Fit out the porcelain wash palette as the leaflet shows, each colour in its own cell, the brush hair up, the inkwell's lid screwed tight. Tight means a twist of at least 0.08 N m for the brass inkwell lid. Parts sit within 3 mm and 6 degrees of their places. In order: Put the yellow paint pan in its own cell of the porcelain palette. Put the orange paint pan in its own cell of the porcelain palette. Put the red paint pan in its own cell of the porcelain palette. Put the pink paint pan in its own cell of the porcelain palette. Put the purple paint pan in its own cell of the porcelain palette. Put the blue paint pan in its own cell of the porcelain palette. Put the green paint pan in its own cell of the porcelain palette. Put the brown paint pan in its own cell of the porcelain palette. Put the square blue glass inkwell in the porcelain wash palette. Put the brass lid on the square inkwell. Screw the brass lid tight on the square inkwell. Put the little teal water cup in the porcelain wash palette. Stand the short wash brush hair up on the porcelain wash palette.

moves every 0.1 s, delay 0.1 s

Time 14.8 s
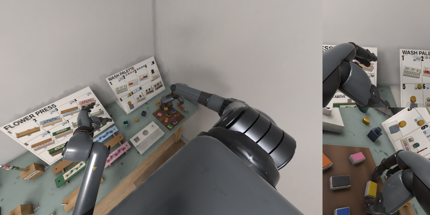C552 R509680384500600500400500506027t517516623i526577625m506543574r487540567e574595317 L423616330524564573579531447096t517513622i529394623m506393625r482393621e434623197

Ri500494499
Rt500504500i499493500
Rt500504500i500494500
Rt500504500
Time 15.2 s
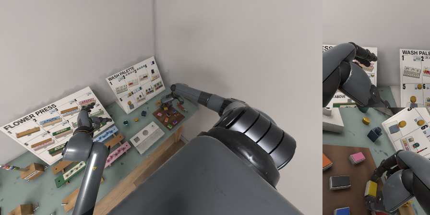C552 R510680384500600500400500506017t517522624i526569625m506543574r487540567e574595317 L423616330524564573579531447096t517513622i529394623m506393625r482393621e434623197

Rt500504500i500494500
Rt500502499i500496499
Rt500506499i499492498m500500499r500500498
Rt501510497i499489496m500500497r500500497
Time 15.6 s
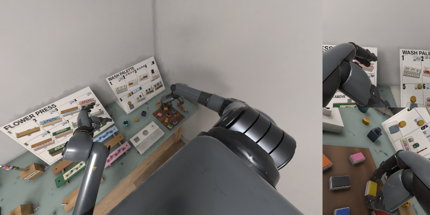C552 R509680384500600500400500506015t517523624i525566625m506543574r487540567e574595317 L423616330524564573579531447096t517513622i529394623m506393625r482393621e434623197

Rt501511498
R500498500t502512498i499489497m500500497r500500497
R498486496500502500500m500500497r500500497
R496474491500504501500m500500497
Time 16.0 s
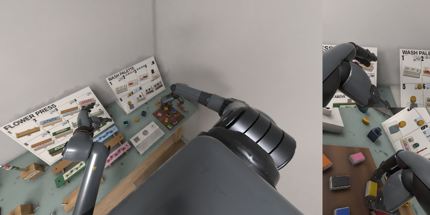C552 R509680384500600500400500506013t516524623i525565625m506543571r487541564e574595317 L423616330524564573579531447096t517513622i529394623m506393625r482393621e434623197

R491471478499509501500m500500497r500500497
R484475465498514501500
R479484457498516502500m500500497r500500497
R477493453498517503500
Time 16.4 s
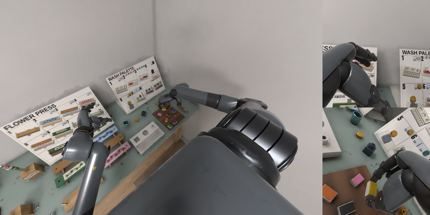C552 R504668374499600499402499522013t516525624i525565625m506543568r487541560e584590312 L423616330524564573579531447096t517513622i529394623m506393625r482393621e434623197

R475499450497517503500
R475501450498517503500m500501498r500501498
R476501451498517503500
R476501451498517502500
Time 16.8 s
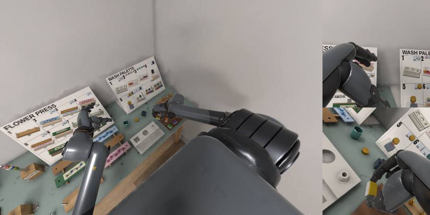C552 R493667352494600497411496546013t516525624i525565625m506544565r487541558e589597298 L423616330524564573579531447096t517513622i529394623m506393625r482393621e434623196

R476501451498517502500t503511498m500501499r500501499
R476501451498517502500
R476501451499517502500
R476501451499517502500
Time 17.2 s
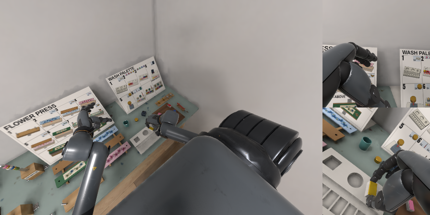C552 R483667331490599495426495567014t516525624i525565625m506545564r486542556e582611274 L423616330524564573579531447096t517513622i529394623m506393625r482393621e434623197

R477502453498517502500
R478505457498516501500e472503450
R481509463499514501500e484499471
R485513471499511501500e494499489
